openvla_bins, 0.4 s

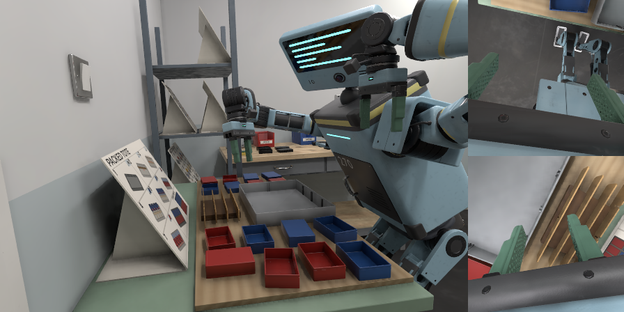R 31 9 914, 14 99 -7, -68 5 -73, 52. L 342 -73 642, 5 99 16, -9 -16 98, 110. Base. Camera 344, -5 -99 -16

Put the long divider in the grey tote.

93 144 132 120 180 124 83 128 128 128 128 128 128 255 128 128 128
